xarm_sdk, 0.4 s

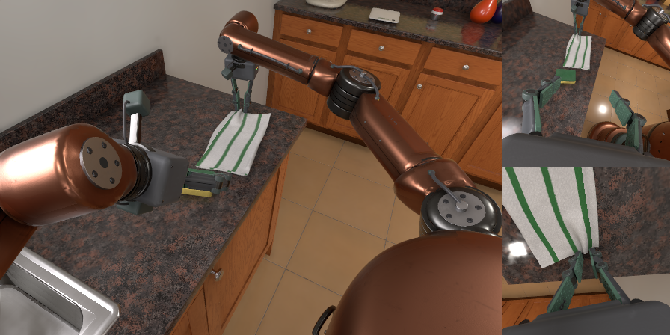R 695 -622 934, 2 -9 -100, 98 19 0, 18. L 525 -113 1139, 9 -75 -66, -99 -11 -1, 110. Camera 282 189 1511, 29 -66 -69, -89 -45 5
right.set_servo_cartesian([694.6, -621.7, 933.8, 180.0, 5.3, 101.1])
right.set_gripper_position(112)
left.set_servo_cartesian([524.8, -112.8, 1138.5, -179.2, -49.1, -84.5])
left.set_gripper_position(679)

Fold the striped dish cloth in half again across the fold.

right.set_servo_cartesian([694.2, -622.7, 930.3, 180.2, 4.5, 101.1])
right.set_gripper_position(40)
left.set_servo_cartesian([525.1, -113.3, 1138.6, -179.2, -49.0, -84.5])
left.set_gripper_position(682)
